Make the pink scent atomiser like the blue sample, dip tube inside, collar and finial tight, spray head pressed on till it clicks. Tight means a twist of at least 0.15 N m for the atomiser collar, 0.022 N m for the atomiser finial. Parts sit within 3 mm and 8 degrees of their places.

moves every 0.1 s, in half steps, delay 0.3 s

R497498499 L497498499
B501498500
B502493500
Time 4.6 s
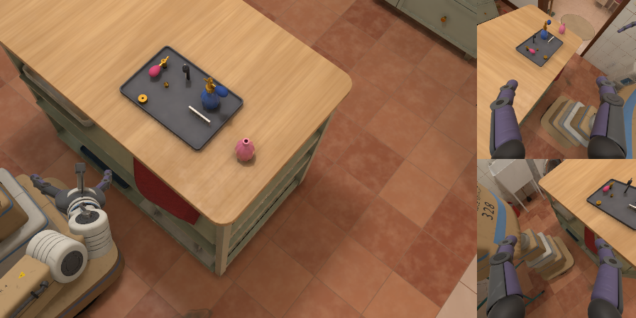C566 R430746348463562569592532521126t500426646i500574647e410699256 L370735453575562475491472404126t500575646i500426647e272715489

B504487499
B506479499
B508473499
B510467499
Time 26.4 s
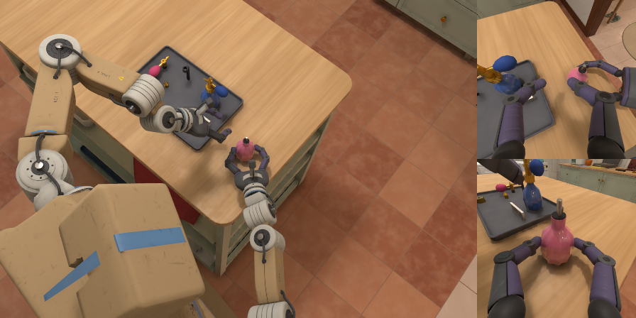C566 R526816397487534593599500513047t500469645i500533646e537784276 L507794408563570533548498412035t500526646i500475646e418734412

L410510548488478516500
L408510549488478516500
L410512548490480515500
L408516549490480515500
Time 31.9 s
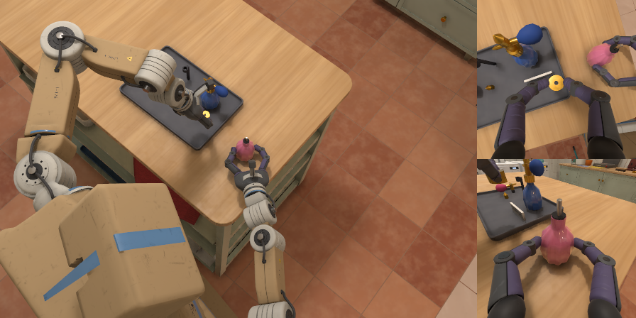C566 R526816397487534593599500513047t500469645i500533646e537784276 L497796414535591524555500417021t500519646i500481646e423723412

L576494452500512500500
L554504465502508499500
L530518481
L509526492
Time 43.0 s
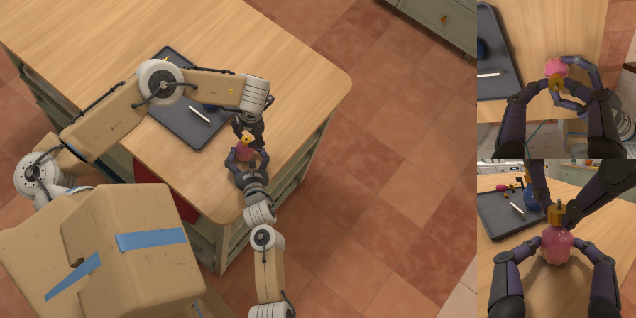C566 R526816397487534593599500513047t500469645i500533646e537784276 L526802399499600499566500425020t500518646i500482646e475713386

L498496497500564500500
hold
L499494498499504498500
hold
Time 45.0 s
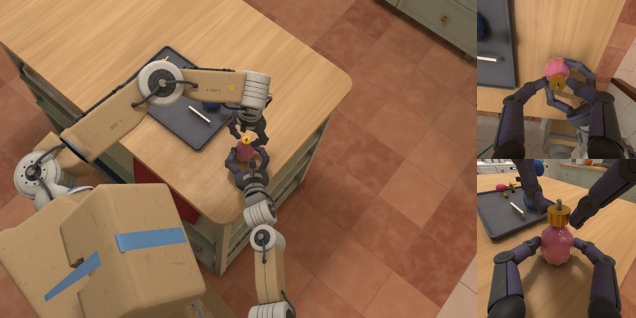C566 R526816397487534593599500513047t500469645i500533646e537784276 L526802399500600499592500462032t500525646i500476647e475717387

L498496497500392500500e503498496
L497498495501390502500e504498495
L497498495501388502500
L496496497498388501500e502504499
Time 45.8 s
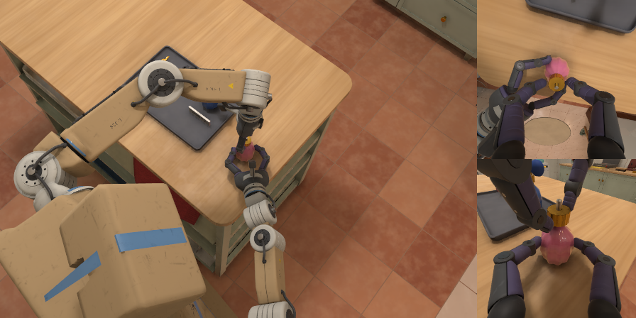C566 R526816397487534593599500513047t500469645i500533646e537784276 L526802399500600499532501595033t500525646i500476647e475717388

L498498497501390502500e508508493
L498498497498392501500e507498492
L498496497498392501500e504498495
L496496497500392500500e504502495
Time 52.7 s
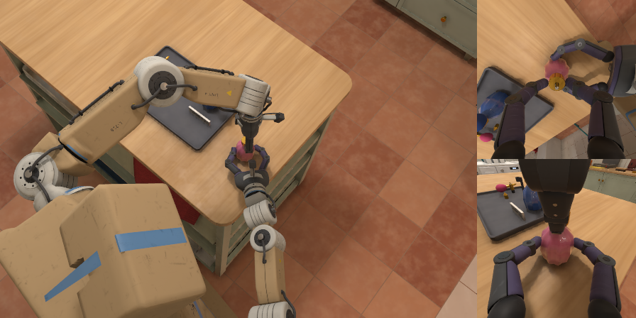C566 R526816397487534593599500513047t500469645i500533646e537784276 L526802399500600499515499401028t500523646i500479646e475711385

L496498497501392502500
L496496497501392502500
L498498497501390502500e507510496
L497498495501390502500e504498495
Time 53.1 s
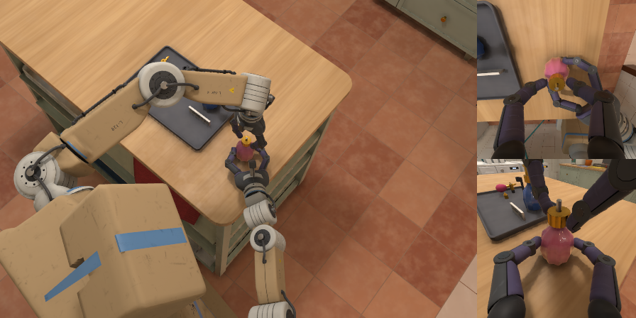C566 R526816397487534593599500513047t500469645i500533646e537784276 L526802399499600499581500442031t500524646i500477646e476715386

L497496495503392501500
L498496497501392502500e506502494
L496498497500392500500
L498498497500394500500e504504495
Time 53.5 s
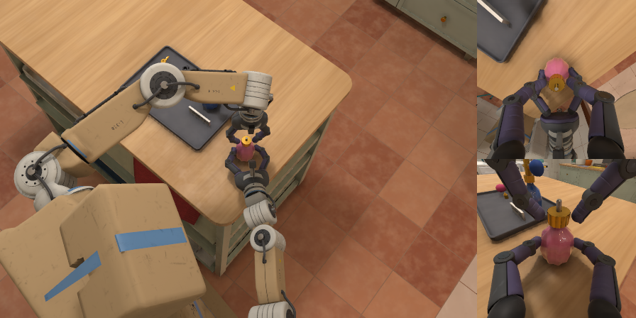C566 R526816397487534593599500513047t500469645i500533646e537784276 L526802399499600499598501520032t500525646i500476646e476717386

L496498497501390502500
L498496497501394502500e506502494
L498498497500392500500e503500496
L496496497500392500500e503502496
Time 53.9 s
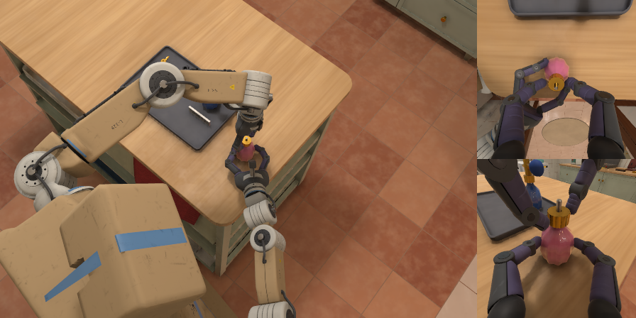C566 R526816397487534593599500513047t500469645i500533646e537784276 L526802399499600499552501585032t500525646i500476646e476717387

L495498496501392502500e503504498
L496498497501390502500e506506494
L498498497500390500500e504506495
L498496497500392500500e503500496
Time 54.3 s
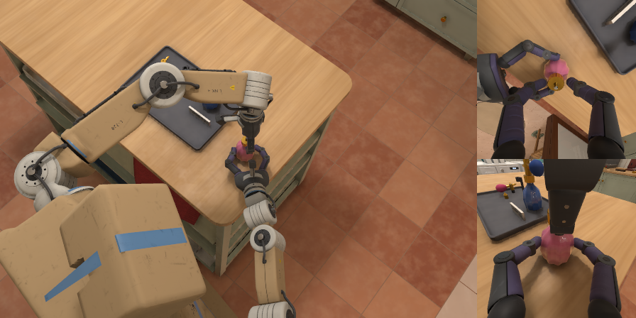C566 R526816397487534593599500513047t500469645i500533646e537784276 L526802399499600499475501597032t500525646i500476646e476717387

L496496497500394500500e503502496
L497498495500392500500e502504499
L498498497500392500500e502502499
L498498497501390502500e506502494
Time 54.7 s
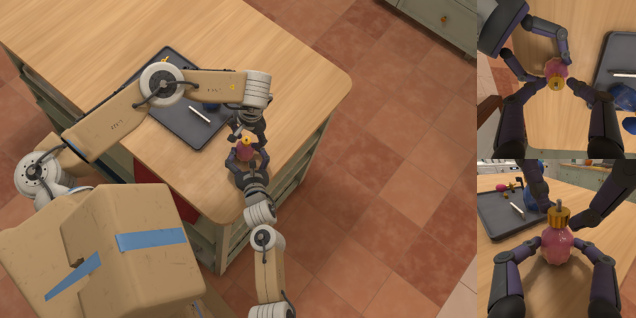C566 R526816397487534593599500513047t500469645i500533646e537784276 L526802399500600499412500548032t500525646i500476646e476717387

L496496497501390502500e504500495
L498496497500390500500
L498496497500398500500
L496498497500436500500
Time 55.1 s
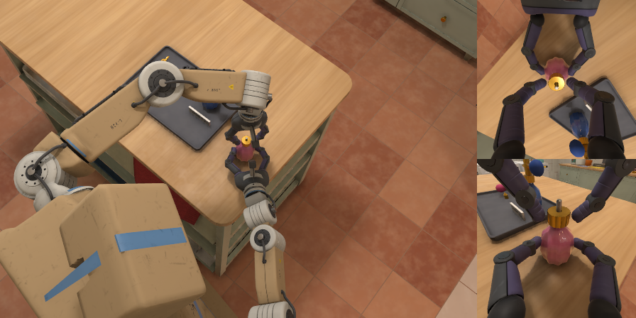C566 R526816397487534593599500513047t500469645i500533646e537784276 L526802399500600499405500470032t500525646i500476646e475717387

L496498497500478500500
hold
hold
hold
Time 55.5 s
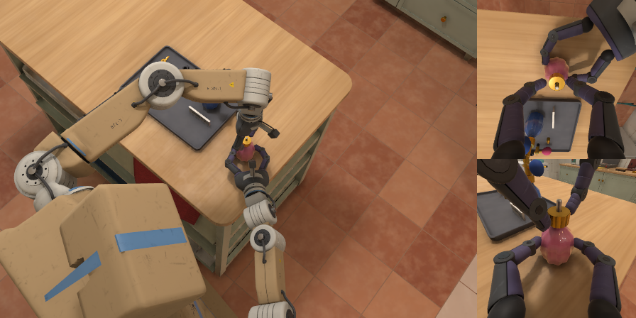C566 R526816397487534593599500513047t500469645i500533646e537784276 L526802399500600499445500416032t500525646i500476646e475719388

hold
L497498495
Rt500516496i500474493
hold
L496498497
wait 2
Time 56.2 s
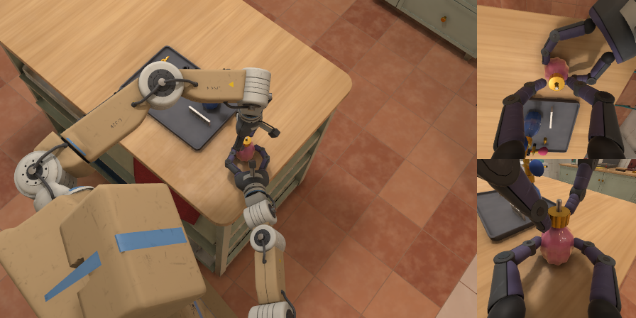C566 R526816397487534593599500513047t500469645i500532646e537784276 L526802399500600499447499415032t500525646i500476646e475719388

L496498497500502500500t500496500i500505500
L496498497500504500500
L496498497500506500500t500496500
L498498497502510499500t500496500i500505500
L498498497502518499500t500497499i500506498
L496498497500530500500t500487495i500520492
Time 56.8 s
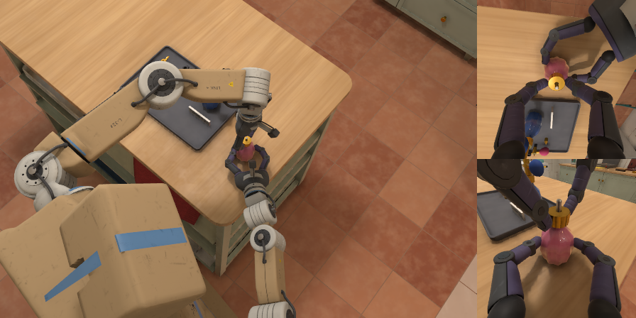C566 R526816397487534593599500513047t500469645i500532646e537784276 L526802399500600499445499416026t500522646i500479646e475719388

L495498496500558500500t500478490i500532483
L497496495500586500500t500476489i500535481e502482495
L498496497500598500500i500536481
L498496497502600499500
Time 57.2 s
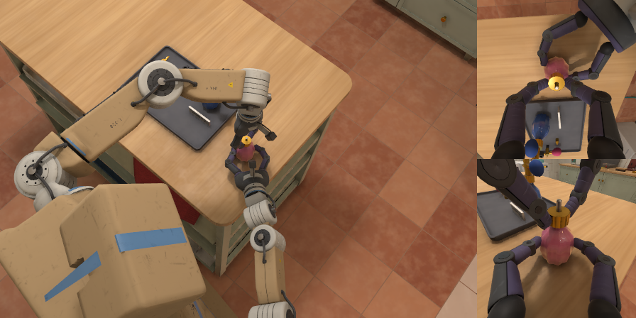C566 R526816397487534593599500513047t500469645i500532646e537784276 L526803399500600499434500425022t500520645i500481646e475719388

L498496497501600497500
L495496496499604498500
L495496496500600500500e507498492
L496496497502602499500e508506493
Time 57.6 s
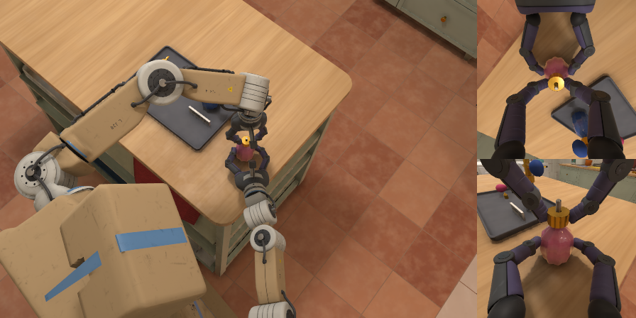C566 R526816397487534593599500513047t500469645i500532646e537784276 L526803399500600500400500494020t500518645i500482646e475715387

L498496497502600499500e505508497
L496496497500602500500
L496496497500602500500e506504494
L496496497502604499500
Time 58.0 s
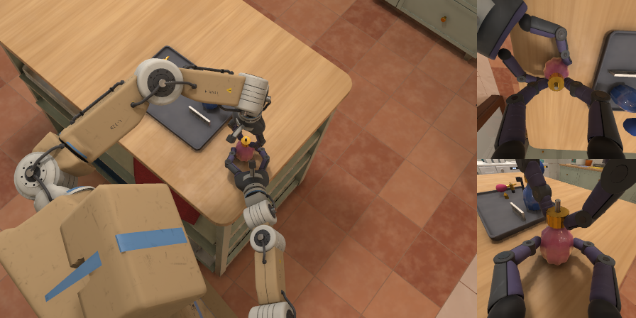C566 R526816397487534593599500513047t500468646i500532646e537784276 L526803399501600499424501565020t500518645i500482646e474713387

L496496497501602497500e503506498
L496496497500600500500e503510501
L496496497500600500500
L496496497502600499500e506502494
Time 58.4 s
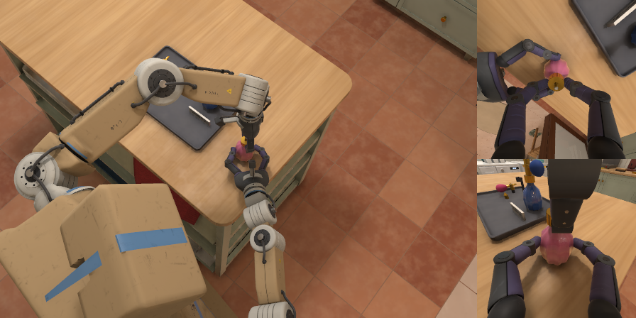C566 R526816397487534593599500513047t500468646i500532646e537784276 L526803399500600499492501600020t500518645i500482646e475713387

L496496497502600499500e503508498
L496496497500600500500
L496496497500602500500e506504494
L497496499501602497500e505508497
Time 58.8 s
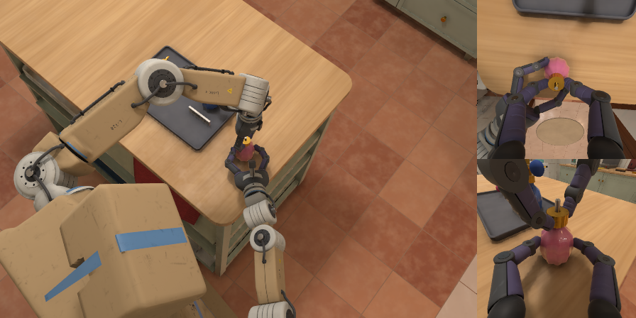C566 R526816397487534593599500513047t500468646i500532646e537784276 L526803399500600499562501578020t500518645i500482646e475713387

L497496499501602497500
L497496499502598499500e506504494
L497496499500578500500
L496496497500560500500e505508497
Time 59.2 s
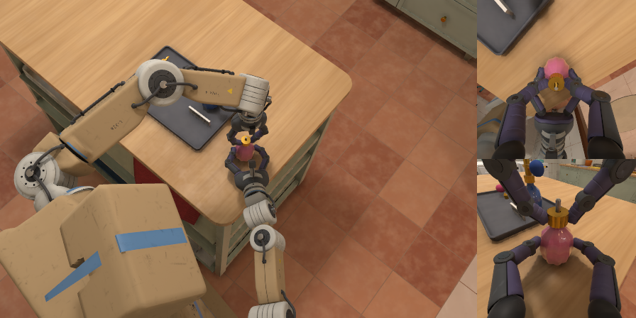C566 R526816397487534593599500513047t500468646i500532646e537784276 L526803399500600499597500522020t500518645i500482646e475714387

L497496499502552499500
L497496499500550500500e503506498
L498496497500548500500
L498496497500548500500
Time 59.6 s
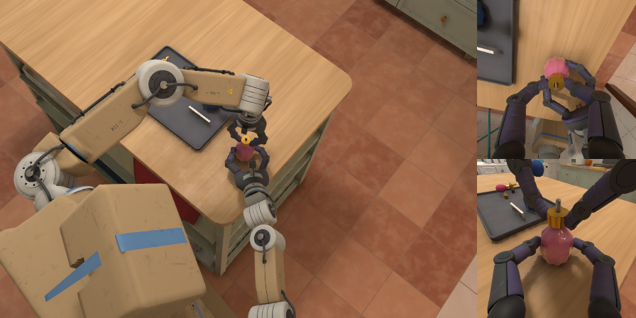C566 R526816398487534593599500513047t500468646i500532646e537784276 L526803399500600499591500459020t500518645i500482646e475714386

L499496498502550499500e503506498
L499496498501548497500
L497496499499548498500
L497496499500548500500
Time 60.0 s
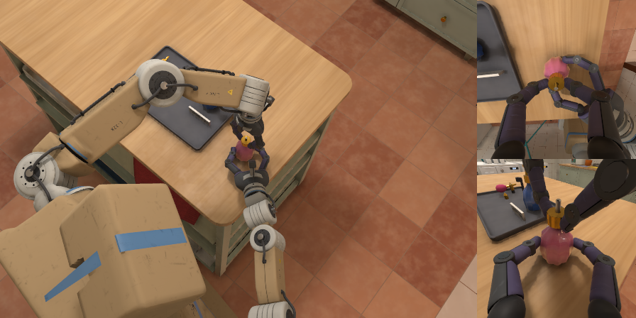C566 R526816397487534593599501513047t500468646i500532646e537784276 L526803399499600499570500428020t500518645i500482646e475713386

L498496497500536500500
R501496497500500500500 L498496497500494500500
R499496498
hold
